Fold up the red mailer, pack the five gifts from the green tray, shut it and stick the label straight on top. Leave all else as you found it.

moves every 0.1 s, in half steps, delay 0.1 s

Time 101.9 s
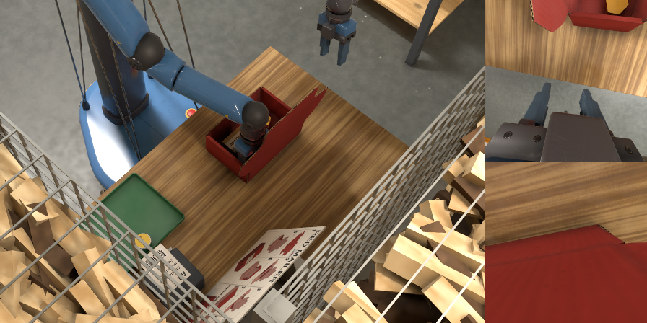C561 R519927491500600500432500427051e449850526 L574884552504596473429522567050e510855608

hold
hold
R500472498
R500428496
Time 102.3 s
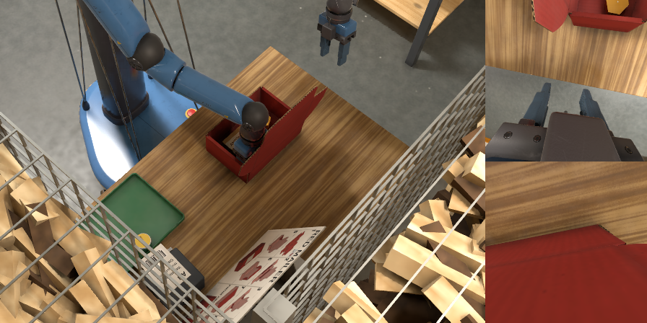C561 R519927491500600500432500427056e449850526 L574884552504596473429521567050e510855607

R494402496500500500505
R486396494
R462418487500502502513
R427458478
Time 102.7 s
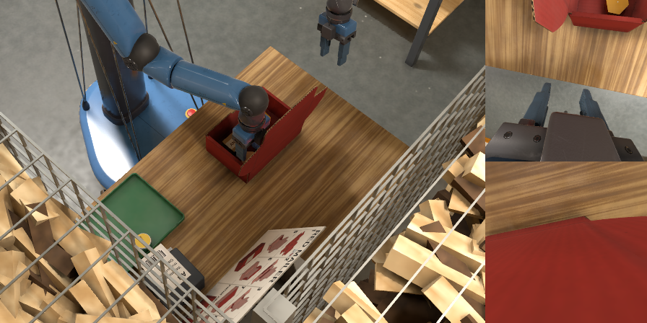C561 R517906490501600499432500427064e446852527 L574884552504596473429521567050e510855607

R403486469502500502511
R395496461
R397500451500502500506
R403504441
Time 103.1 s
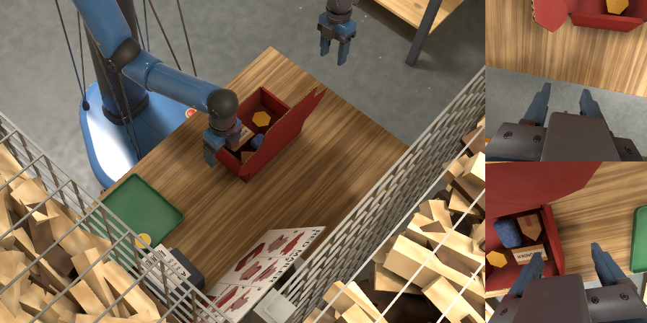C561 R497902482500600500432500427086e434856528 L574884552504596473429521567050e510855608

R416506432
R430506426500502502500
R436506420
R438508416
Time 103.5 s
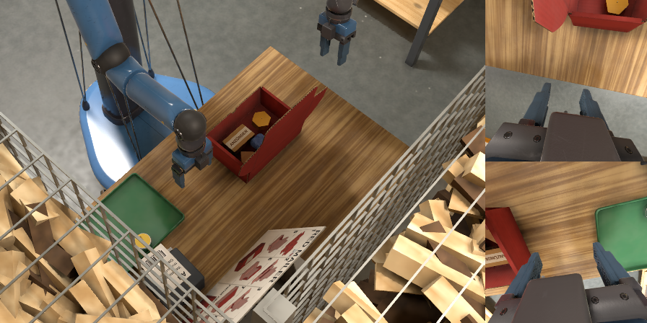C561 R479903466500600500431500428086e427858526 L574884552504596473429522567050e510855608

R436510416
R430512418
R430512418498502500500
R432512420
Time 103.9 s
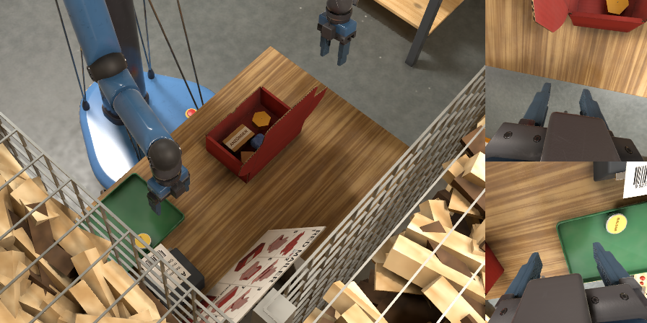C561 R465906448500600500430500428086e426856518 L574884552504596473429522567050e510855608

R434512420500502502500
R438512418
R454508437
R479502471
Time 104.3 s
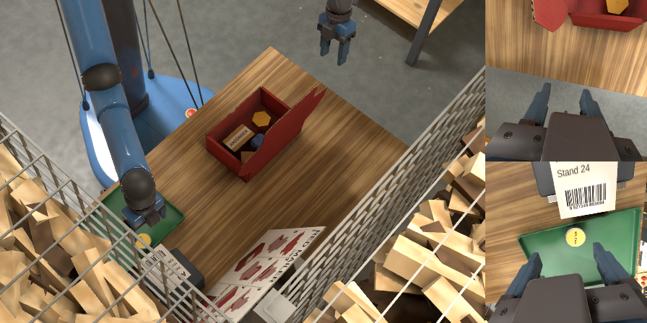C561 R451909430500600501429500429086e424851506 L574884552504596473429522567050e510855608

hold
R502498502
hold
R498514502500500500485
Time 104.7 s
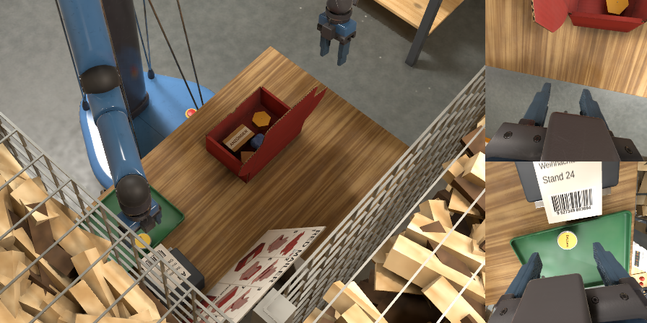C561 R450909428500600500430500429086e424850503 L574884552504596473429522567050e510855607

R492538502
R492554502
R496560502
R498554500
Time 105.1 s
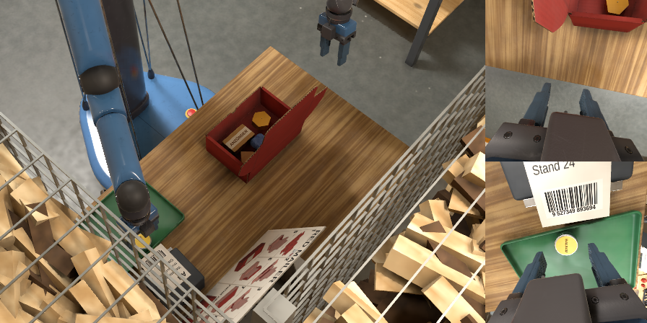C561 R449918428500600500430500429071e423850503 L574884552504596473429521567050e510855607

R498542500498500500500
R498526500
R500512500
hold
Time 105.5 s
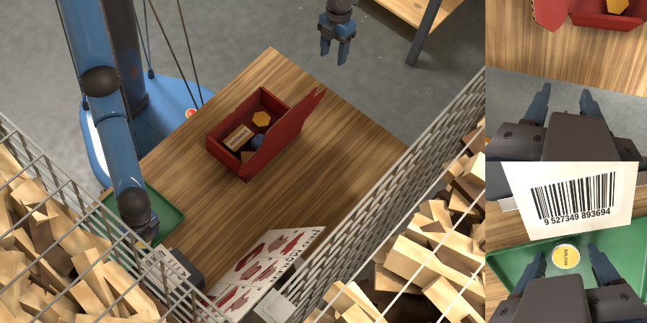C561 R449926428499600500430499429071e424849502 L574884552504596473429521567050e510855607

hold
R500500500500500500461
hold
hold
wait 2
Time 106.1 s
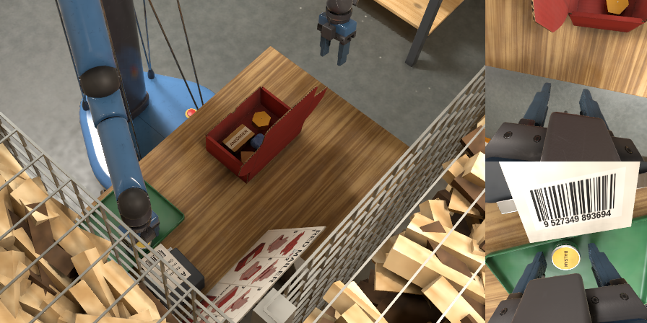C561 R449926428499600500430499429064e424849502 L574884552504596473429521567050e510855607

hold
hold
hold
R498482502
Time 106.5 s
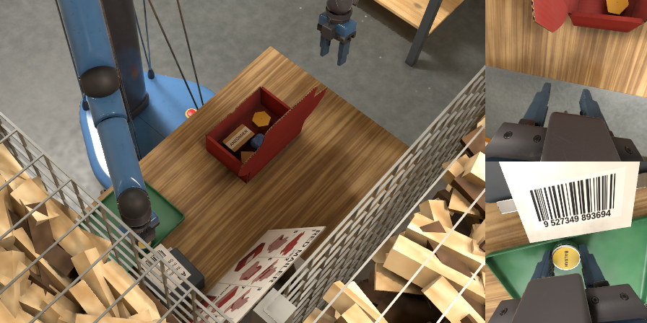C561 R449926428500600500430499429044e424849502 L574884552504596473429521567050e510855607

R498452500
R500430498
R498424500
R498442502
